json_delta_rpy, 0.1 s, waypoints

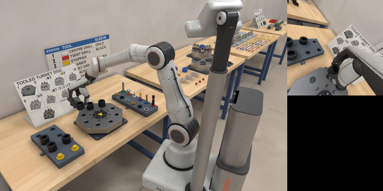R 709 -34 144, -1 0 -100, 97 25 -1, 36, tips 21 38 176, 34 96 178, 9 96 177, -15 61 79, -31 60 72. Base. Camera -131 803 855, 39 -78 -50, -89 -45 1

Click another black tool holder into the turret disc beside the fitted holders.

{"arm": {"position": {"x": -1.6, "y": -12.6, "z": -7.4}, "rotation": {"roll": -0.5, "pitch": 0.1, "yaw": -0.2}, "grip": 0.16, "thumb": {"thumb_x": 4.2, "thumb_y": 40.8, "thumb_z": -15.1}, "index": {"index_x": -3.4, "index_y": -22.7, "index_z": -7.0}, "middle": {"middle_x": -1.1, "middle_y": -19.1, "middle_z": -7.4}, "ring": {"ring_x": -0.4, "ring_y": 0.5, "ring_z": -0.4}, "little": {"little_x": 0.7, "little_y": -0.1, "little_z": 0.0}}, "base": {"forward": -0.4, "left": -0.8, "turn_left": 0.0}}
